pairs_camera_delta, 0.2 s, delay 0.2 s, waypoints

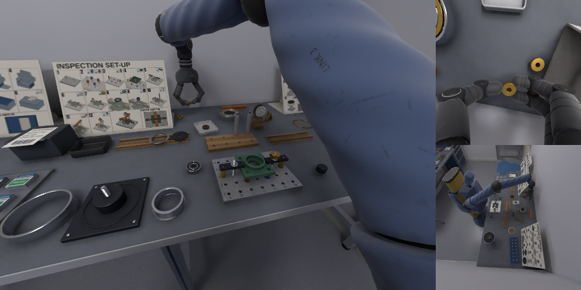R -149 -221 781, 0 82 57, -92 22 -33, 16, tips 0 -22 158, 15 16 159, -15 18 160. Base. Head -3 34. Camera 318, 0 -83 -56

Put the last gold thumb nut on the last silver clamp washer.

position x=+40 y=+4 z=-55 rotation rx=-0.4 ry=-11.6 rz=-7.8 grip=-15 thumb thumb_x=+0 thumb_y=+4 thumb_z=-2 index index_x=+0 index_y=-2 index_z=-1 middle middle_x=+0 middle_y=-4 middle_z=-1 | base forward=+0 left=+0 turn_left=+0.0
